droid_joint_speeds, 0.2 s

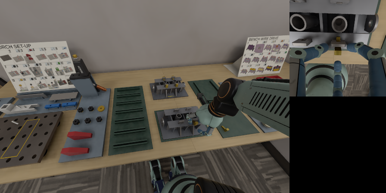R joints 23 -24 140 8 50 91, 221 -82 87, 8 0 -100, -48 -88 -4, 43, tips 0 -30 146, 26 15 147, -25 15 146. Torso joints 146. Base. Camera 60 199 536, 64 -9 -77, -14 -99 0

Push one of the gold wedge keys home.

[-0.23, 0.29, -0.28, -0.25, 0.20, 0.48, 0.69, 0.000, 0.000, 0.000, 0.000, 0.000, 0.000, 0.000, 0.000, 0.000, 0.000, 0.000, 0.000, 0.00]
